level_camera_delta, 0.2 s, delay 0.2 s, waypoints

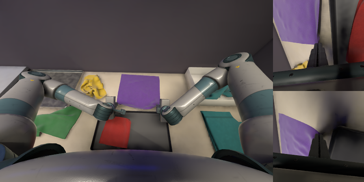R 160 647 308, -1 82 57, -4 57 -82, 2. L -150 645 326, 2 82 57, -3 57 -82, 2. Base. Camera 677, 0 82 57, 100 0 0

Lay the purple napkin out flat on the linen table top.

R520495508502502495499 L499500500502500499501 B501500500
